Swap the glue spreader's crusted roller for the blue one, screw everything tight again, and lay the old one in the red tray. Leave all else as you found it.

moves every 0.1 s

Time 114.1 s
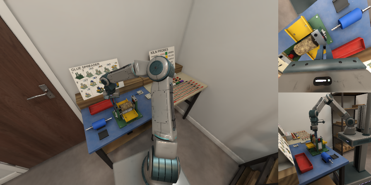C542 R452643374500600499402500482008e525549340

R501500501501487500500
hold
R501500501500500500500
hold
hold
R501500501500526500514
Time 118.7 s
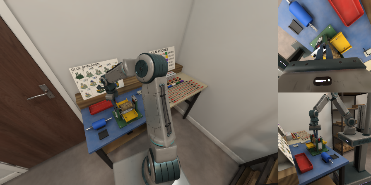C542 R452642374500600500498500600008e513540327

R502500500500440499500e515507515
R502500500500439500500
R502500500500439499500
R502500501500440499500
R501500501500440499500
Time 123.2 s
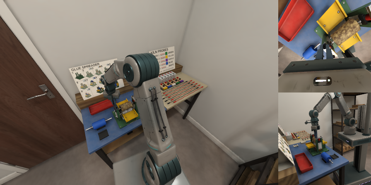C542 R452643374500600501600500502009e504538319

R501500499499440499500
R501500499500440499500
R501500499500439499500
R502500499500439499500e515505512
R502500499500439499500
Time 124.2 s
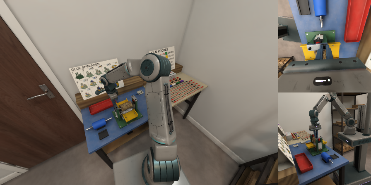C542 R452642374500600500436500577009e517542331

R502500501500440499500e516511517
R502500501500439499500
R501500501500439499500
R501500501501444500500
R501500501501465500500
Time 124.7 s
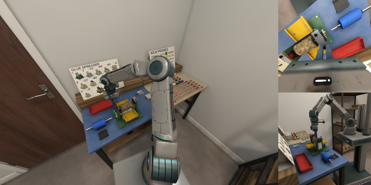C542 R452643374500600500402500482009e525549339

R501500501500487500500
hold
hold
R501500501500525500515
R501500501500550500507
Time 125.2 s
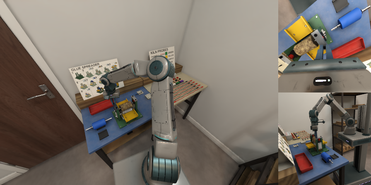C542 R452643374500600500400500500019e525549339

R501500501500561500500
R500500500500562500500e485489486
R500500500500561500500
R500500500500561500500
R500500500500561500500
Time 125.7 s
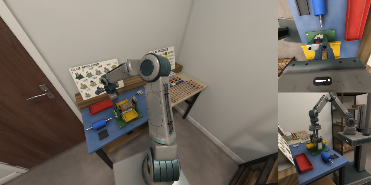C542 R452643374500600500458500591016e517543331

R500500500500561501500
R500499500500561501500
R500500500500560500500
R500500500500560500500
R500500500500561500500e490497491
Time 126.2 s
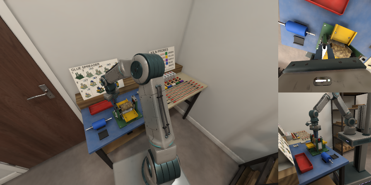C542 R452643374500600500564500577016e509539324

R500499500500561501500
R500500500500561501500
R500500500500560500500
R500500500500560500500
R500500500500561501500
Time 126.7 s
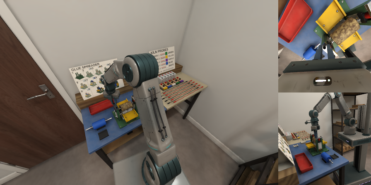C542 R452643374500600500597500476016e503538319

R501500500500561501500
R501500499500561501500
R500500500500560500500
R500500500500560500500
R500500500500561501500
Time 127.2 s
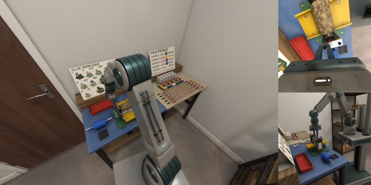C542 R452643374500600500521500402016e497537315

R500500500500561501500
R500500500500552500484e493500495
R500500500500511500500
R501500500500466500500
R501500500500443499500
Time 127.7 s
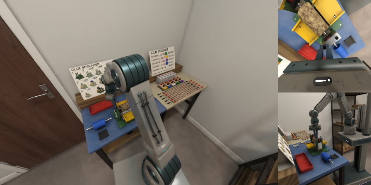C542 R452643374500600500501500400009e496537313

R501500500500439499500
R500500500500439500500
R500500500500439500500
R501500500500439499500
R501500500500439499500
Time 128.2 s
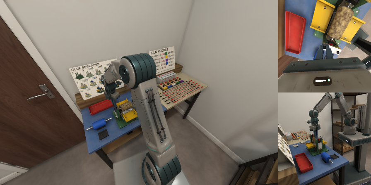C542 R452643374500600500591500458009e501538317

R501500500500439499500
R501500499500440499500e513503511
R501500499500440499500
R501500499500439499500
R501500499500439499500
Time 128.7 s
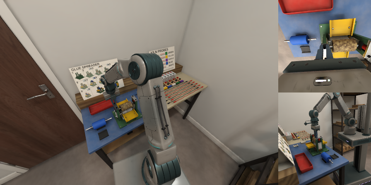C542 R452643374500600500577500564009e508539322

R501500500500439499500
R502500500500439499500
R502500500500440499500
R502500500500440499500e515507514
R502500500500439499500
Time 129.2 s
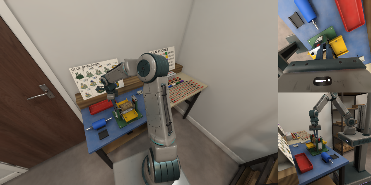C542 R452643374500600500476500597009e515541329

R502500500500439499500
R502500500501440499500
R501500501501440499500
R501500501500439499500
R501499501500439499500e517514518
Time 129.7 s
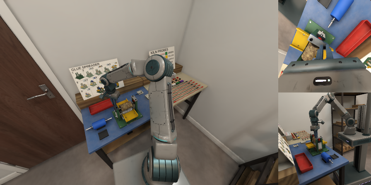C542 R452642374500600500402500520009e522546336

R501498501500443500500
R501498501500464500500
hold
hold
hold
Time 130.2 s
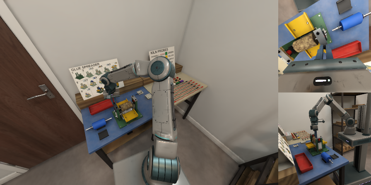C542 R452642374500600500403500477009e526550340

R500500500500500500514
R500500500500500500507
hold
hold
R500497499500506500500
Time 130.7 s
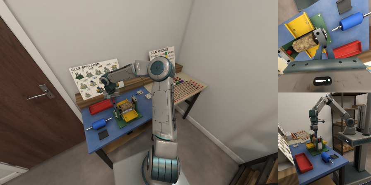C542 R452642374500600500402500478016e526550340

R500492499500516500500
R500490499500529500500
R502492498500543500500
R502496496500552500500
R502498496500556501500
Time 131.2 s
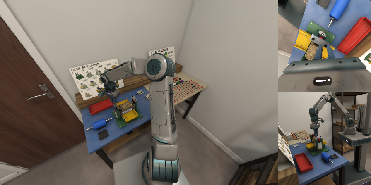C542 R453638373500600500412500547016e522544333

R502498496500557501524
R503498496500557500500
R503499495500557500500
R503499495500557500500
R503499496500557501500
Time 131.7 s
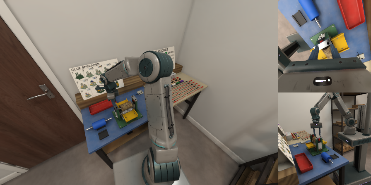C542 R454638371500600500498500600040e516538324

R503499496500557501500e493494488
R503499496500556500500
R503499496499555500500
R502504496500546501500
R501513498500531501500
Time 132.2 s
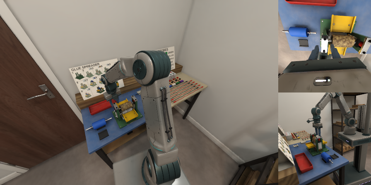C542 R455639369500600500579500561040e512535318

R501518499500516500500
R500517500500506500500
R500511500
R500505499
R500501499500500500460
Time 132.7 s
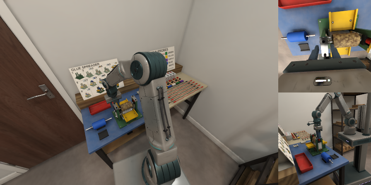C542 R455645369500600500585500553040e510536320

R500500500
hold
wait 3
R500498500
R500497500
R500496500
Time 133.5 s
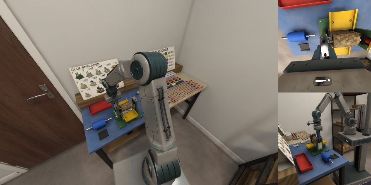C542 R455644369500600500585500553024e510536319

R501496500
hold
hold
R500499500
hold
R499497500
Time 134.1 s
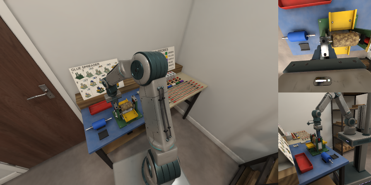C542 R456643369500600500585500553024e510536319

R497489500
R492481502
R472485506
R452497510
R445516511
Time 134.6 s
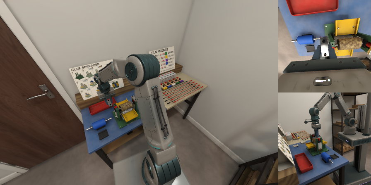C542 R441639371500600500585500553024e505539322

R450530509
R461543507
R470553506
R475558505e474536524
R478558505
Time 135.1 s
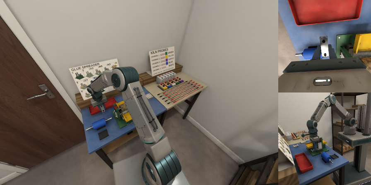C542 R423665374501600500585500553024e487556335

R484553504
R490547502
R496535501
R500525500
R501516500
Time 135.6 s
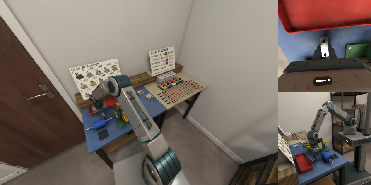C542 R419685375500600500585500553024e479570341

R501511500
R500505500
hold
hold
R500502500500500500520
hold
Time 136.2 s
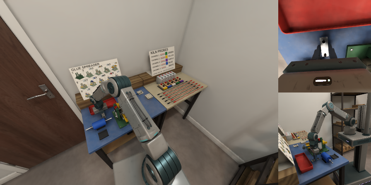C542 R419687375500600500585500553039e478572342

R500501500
hold
R500493500
R500483500
R504469499
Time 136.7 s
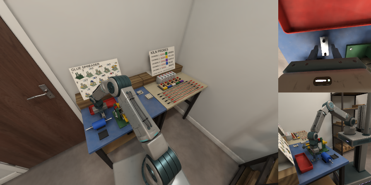C542 R419684375500600500585500553044e479570341

R509457498
R515449497
R519445497
R521443496499500500492
R522443495
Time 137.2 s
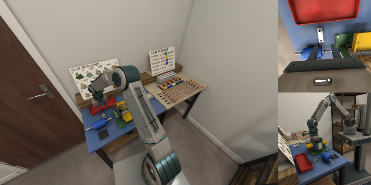C542 R427657374500600500585500553038e490553333

R527447495e530470480
R536455493e533470478
R547470491500500499500e534472475
R553486490
R545504491
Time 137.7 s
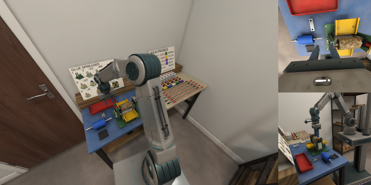C542 R447637370500600500585500553036e507537320

R529519495
R514528498
R505530499
R501526500
R500520500
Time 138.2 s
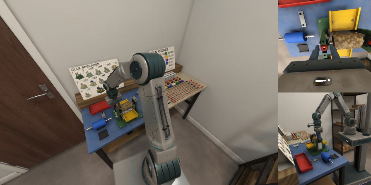C542 R456650369500600500585500553036e509538323

R499512500
hold
R500500500500500500464
hold
hold
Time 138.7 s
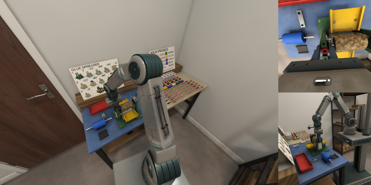C542 R455653369500600500585500553027e508539324

hold
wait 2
R500488500
R500476500
R501467500
R498466500
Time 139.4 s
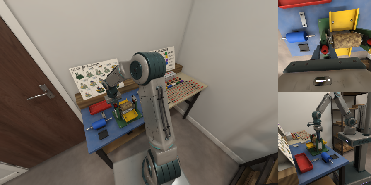C542 R455645369500600500585500553027e510537320

R486472499
R471482497
R454498496
R444513496
R443528496
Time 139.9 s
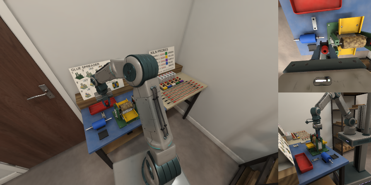C542 R438639367501600500585500553027e501540322

R447538496
R451543496
R452545496
R453546496e462539516
R455546496
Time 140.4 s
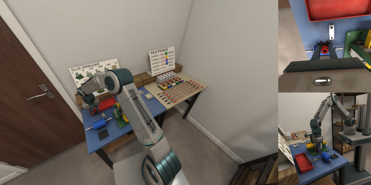C542 R411661364501600499585499553027e480559332

R464546497
R475544498
R488535500
R497526501
R500518500
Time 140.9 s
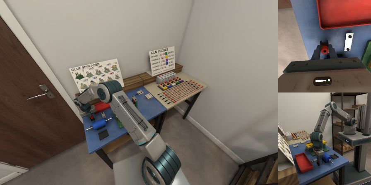C542 R400682363501600500585499553027e468575335

R501513500500500501500
R501506501
hold
R501501500
hold
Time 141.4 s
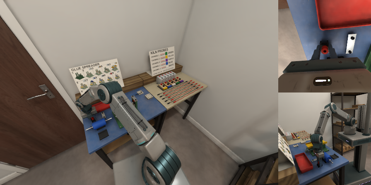C542 R400685363500600500585500553027e467576335

R500501500500500500514
hold
hold
hold
R501498500
R500488500
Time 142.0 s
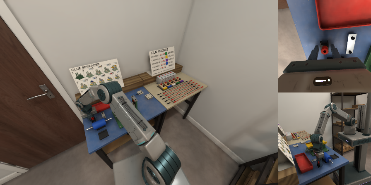C542 R400685363500600500585500553041e467576335

R501475500500501500500
R509462503500507500500
R519456506500514500500
R530453511500523500500
R538453514500530500474
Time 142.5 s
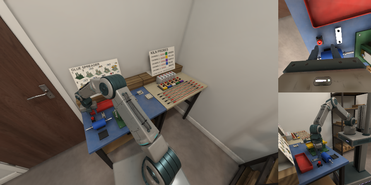C542 R407666366500600500594500535041e475562331

R542453515499533500500
R544453515499534500500
R545455516500536500500e531471485
R547459517500538500500
R553471520499542500500
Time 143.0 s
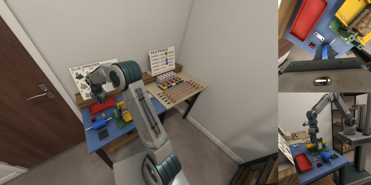C542 R430641375499600500596501471015e492545323

R558484521499545500500
R561493522500548499500
R561497522500549499500
R561499522500549500500
R562500523500549500500
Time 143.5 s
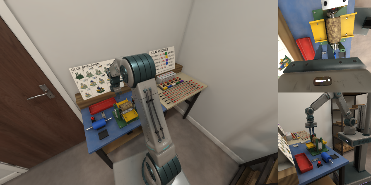C542 R462637387500600500538500407015e502538319

R561499522500548500500
R556500520500544500500
R542504515500533500500
R527507510500521500500
R512505505500510499500
